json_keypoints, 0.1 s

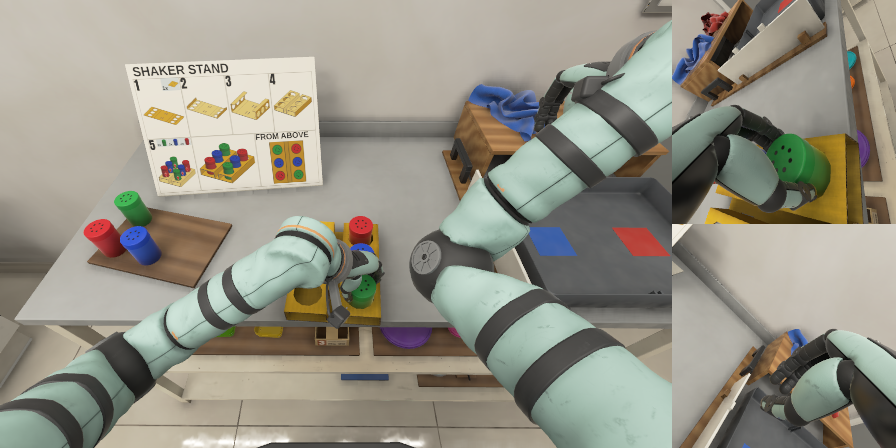R 513 -292 1133, 14 -1 -99, 99 -5 14, 12, tips 13 27 104, 17 52 106, 3 52 105. L 409 -44 883, 0 0 -100, -60 80 0, 39, tips 15 -14 105, 18 -66 105, 4 -64 105. Base. Head 0 42. Camera 140 0 1368, 65 0 -76, 0 -100 0
{"right": {"points": [496.9, -290.3, 1251.6, 497.2, -290.8, 1130.5, 529.3, -292.6, 1134.9], "thumb": [13.0, 26.8, 104.2], "index": [17.4, 52.1, 105.6], "middle": [3.2, 51.6, 105.2]}, "left": {"points": [408.9, -43.7, 1002.6, 391.6, -20.1, 882.6, 426.7, -67.4, 882.7], "thumb": [14.5, -13.8, 104.5], "index": [17.5, -66.4, 105.5], "middle": [3.6, -64.1, 105.3]}, "base": [0.0, 0.0, 0.000], "head": [-0.001, 0.733]}

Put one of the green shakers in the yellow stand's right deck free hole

{"right": {"points": [497.2, -290.2, 1251.5, 497.2, -290.8, 1130.4, 529.5, -292.6, 1134.8], "thumb": [13.0, 26.2, 104.0], "index": [17.4, 52.1, 104.8], "middle": [3.1, 52.1, 105.1]}, "left": {"points": [409.2, -42.8, 1001.9, 396.4, -25.2, 881.8, 422.6, -60.4, 881.9], "thumb": [15.5, -44.8, 95.6], "index": [16.6, -45.3, 100.6], "middle": [4.4, -53.4, 102.3]}, "base": [-0.1, 0.0, 0.000]}
